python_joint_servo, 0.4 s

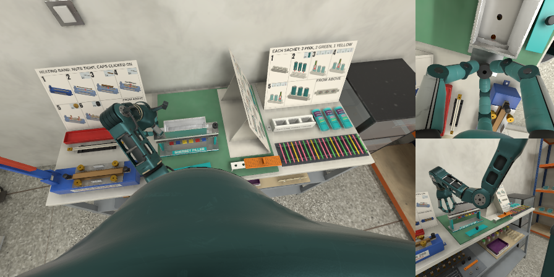R joints -32 22 100 -35 -91 -149, 500 156 165, 5 -16 -99, -97 22 -8, 20, tips 0 -19 151, 16 9 151, -16 9 150. Torso joints 748. Base. Head -7 62. Camera 94 -8 823, 47 -6 -88, -12 -99 0
arm.servo_j([-0.551, 0.380, 1.744, -0.612, -1.581, -2.596])
arm.gripper.move(0.020)
arm.move_thumb(0.000, -0.019, 0.151)
arm.move_index(0.016, 0.009, 0.151)
arm.move_middle(-0.016, 0.009, 0.150)
torso.move(0.748)
base.move(0.000, 0.000, 0.000)
head.move(-0.121, 1.082)

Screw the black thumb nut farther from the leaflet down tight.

arm.servo_j([-0.566, 0.493, 1.547, -0.790, -1.776, -2.244])
arm.gripper.move(0.002)
arm.move_thumb(0.000, -0.001, 0.142)
arm.move_index(-0.008, -0.004, 0.137)
arm.move_middle(0.006, -0.004, 0.137)
